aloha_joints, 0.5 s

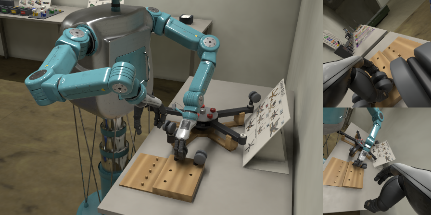R joints 71 65 -51 86 110 -86 -54, 467 -348 365, 0 0 -100, 26 97 0, 57, tips 15 11 124, 23 83 125, 7 83 125. L joints 78 15 -118 87 62 -22 16, 407 -36 81, 0 0 -100, -28 96 0, 41, tips 15 -17 124, 24 -74 126, 6 -74 125. Torso joints 388. Base. Camera 1053 -1147 941, -50 74 -46, 82 57 2
[1.360, 0.263, -2.052, 1.523, 1.084, -0.389, 0.280, 0.43, 0.015, -0.017, 0.124, 0.024, -0.074, 0.126, 0.006, -0.074, 0.125, 1.248, 1.127, -0.895, 1.508, 1.913, -1.506, -0.947, 0.60, 0.015, 0.011, 0.124, 0.023, 0.083, 0.125, 0.007, 0.083, 0.125, 0.388, 0.000, 0.000, 0.000]

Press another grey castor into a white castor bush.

[1.435, 0.564, -1.943, 1.855, 0.919, -0.582, 0.527, 0.28, 0.016, -0.038, 0.120, 0.023, -0.062, 0.124, 0.006, -0.063, 0.122, 1.248, 1.127, -0.894, 1.508, 1.914, -1.506, -0.947, 0.60, 0.015, 0.011, 0.124, 0.023, 0.083, 0.125, 0.007, 0.083, 0.125, 0.388, 0.000, 0.000, 0.000]
